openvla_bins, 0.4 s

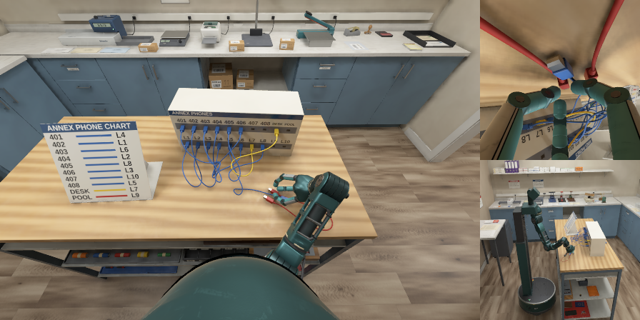R 145 108 705, -63 13 76, -78 -10 -62, 16, tips 0 -8 152, 22 13 152, -14 8 152. Base. Head 0 50. Camera 639, 0 -64 -77

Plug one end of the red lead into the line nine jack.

128 131 132 128 128 128 28 128 128 128 128 128 128 128 128 128 128 128 128 128 128
